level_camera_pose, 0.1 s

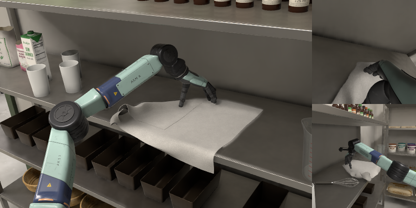R 102 622 1195, 1 100 0, 97 -1 26, 96, tips 15 -13 123, 21 101 126, 4 106 125, -13 107 122, -27 101 104. Camera 640, -4 46 89, 100 8 0
R525655549501600500597499526096t500500500i500500500m500500500r500500500l500500500

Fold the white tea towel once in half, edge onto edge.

R526658549i500504498l499503498
